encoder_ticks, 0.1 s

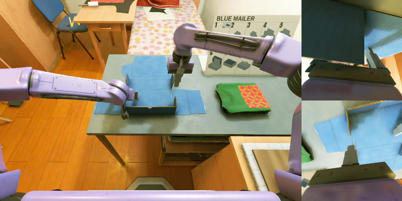R joints 113 27 65 84 -36 -97 79, 540 -115 112, -6 0 -100, 0 100 0, 0. L joints 110 36 54 116 -105 -68 113, 532 121 20, 55 0 -83, 0 100 0, 91. Torso joints 706. Base. Head 0 55. Camera 118 0 572, 58 0 -82, 0 -100 0
3328,2350,2786,3002,1643,944,2950,0,3296,2457,2662,3369,852,1273,3330,91,706,0,0,2048,2049,2673

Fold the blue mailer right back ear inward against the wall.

3280,2283,2802,2840,1589,965,2869,0,3277,2454,2655,3360,826,1290,3324,91,706,0,0,2048,2049,2673
